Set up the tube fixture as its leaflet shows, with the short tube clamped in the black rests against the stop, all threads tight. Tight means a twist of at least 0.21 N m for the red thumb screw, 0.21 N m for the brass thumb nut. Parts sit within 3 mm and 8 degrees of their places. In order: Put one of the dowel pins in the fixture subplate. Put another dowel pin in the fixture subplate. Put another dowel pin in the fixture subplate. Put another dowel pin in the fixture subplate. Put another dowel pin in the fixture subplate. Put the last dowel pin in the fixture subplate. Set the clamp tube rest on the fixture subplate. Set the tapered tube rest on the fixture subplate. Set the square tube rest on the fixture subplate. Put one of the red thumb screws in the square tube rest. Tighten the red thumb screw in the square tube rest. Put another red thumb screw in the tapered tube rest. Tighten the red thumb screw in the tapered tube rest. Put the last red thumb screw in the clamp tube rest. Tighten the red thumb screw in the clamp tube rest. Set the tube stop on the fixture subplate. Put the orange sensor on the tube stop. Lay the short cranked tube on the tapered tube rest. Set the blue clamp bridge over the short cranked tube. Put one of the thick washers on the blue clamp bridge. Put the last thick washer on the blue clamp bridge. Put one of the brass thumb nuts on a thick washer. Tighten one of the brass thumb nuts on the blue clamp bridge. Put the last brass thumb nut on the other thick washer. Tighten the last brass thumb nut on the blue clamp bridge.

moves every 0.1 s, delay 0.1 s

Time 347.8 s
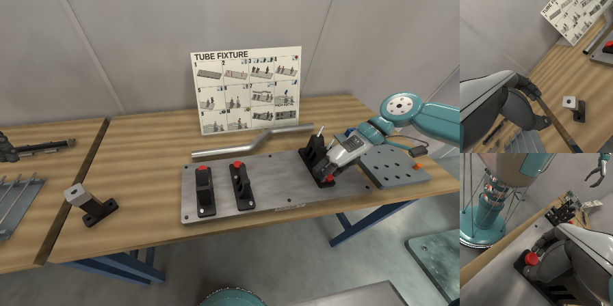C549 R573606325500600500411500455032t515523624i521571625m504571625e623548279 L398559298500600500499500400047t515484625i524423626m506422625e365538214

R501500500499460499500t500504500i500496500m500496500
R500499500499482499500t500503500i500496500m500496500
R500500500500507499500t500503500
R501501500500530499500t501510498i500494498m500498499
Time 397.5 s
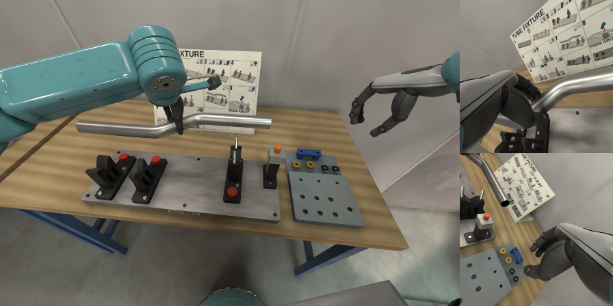C549 R575560326500600500467500595030t515524624i524570625m506569626e633535256 L465572343500600501548500412028t515476624i524433626m507433625e411534292

L493486471e485470488
L493493471499500500500e488473488
L495506478t504477493e491483491
L497516487e495496496
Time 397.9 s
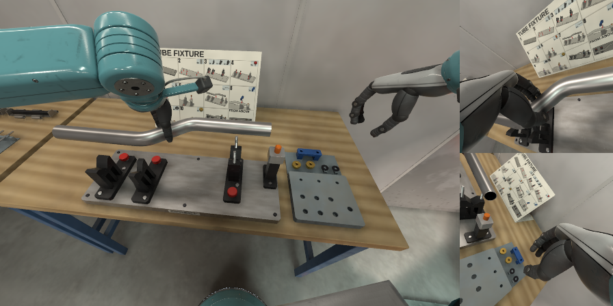C549 R575559326500600500467500595030t515524624i524570625m506569626e633535256 L462568331500600500548500412028t515476624i524433626m507433625e405522287

L499514495e497502499
L500504499
hold
hold
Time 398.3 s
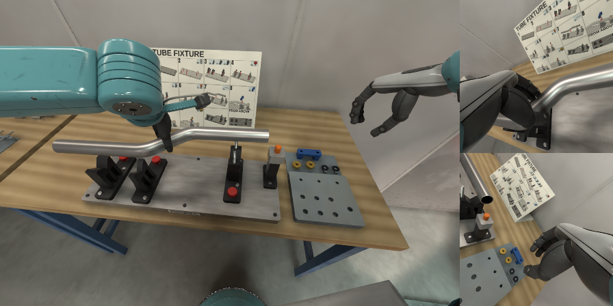C549 R575559326500600500467500595030t515524624i524570625m506569626e633535256 L462573328500600500548500412028t516476624i524432626m507433625e403522286

L502499499500501501500
L503501499501501502500
L502506499501501502500
L501511499
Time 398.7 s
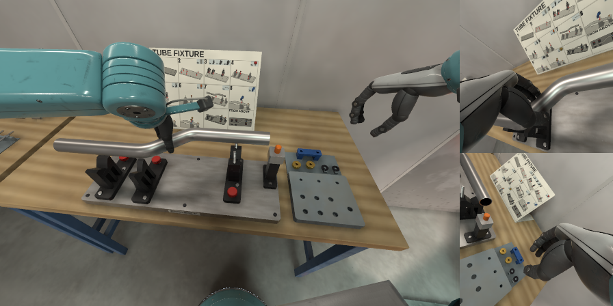C549 R575559326500600500467500595030t515524624i524570625m506569626e633535256 L462574328499600501547501412028t516476624i524432626m507433625e404522287

L500513500
L500512500
L500513500
L500513500
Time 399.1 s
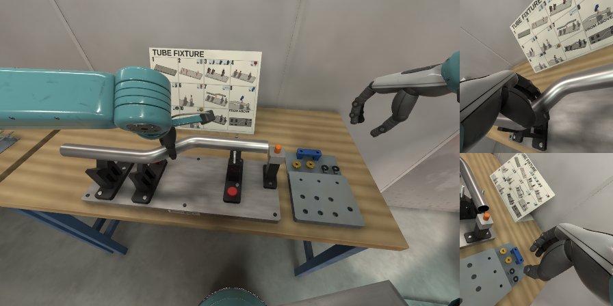C549 R575559326500600500467500595030t515524624i524570625m506569626e633535256 L462581328498600501547501412028t516476624i524432626m507433625e404526288

L500513500
L500513499t501477493i499514496m499510496
L500513500
L500512500
